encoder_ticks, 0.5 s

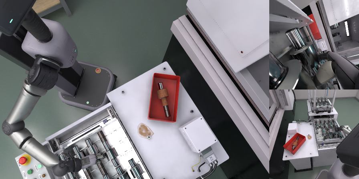R joints 127 124 52 97 -65 -51 -82, 365 -469 45, 38 -7 -92, 73 63 26, 46, tips 13 10 105, 21 68 105, 6 68 105, -8 34 55. Torso joints 686. Camera 518 -290 1120, -6 21 -98, 97 26 0
3494,3461,2635,3151,1309,1465,1113,46,13,10,105,21,68,105,6,68,105,-8,34,55,686

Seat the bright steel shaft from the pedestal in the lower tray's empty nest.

3451,3474,2784,3204,1291,1376,1200,46,13,10,105,21,68,105,6,69,105,-8,34,56,686
